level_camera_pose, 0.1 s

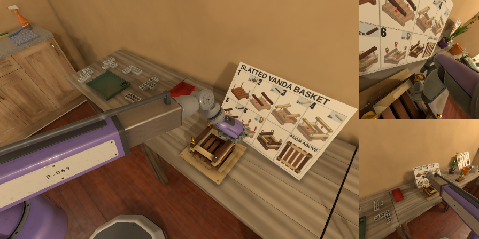R 123 608 437, -1 100 0, 96 1 -29, 14, tips 16 25 105, 17 72 105, 6 36 86, -8 32 78, -18 32 70. Base. Camera 1485, -10 73 68, 99 14 0
R531652359499600500596501471014t500500500i500500500m500500500r500500500l500500500 B500500500

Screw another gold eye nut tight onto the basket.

R531652359500600500598501519017t500498499m500500501
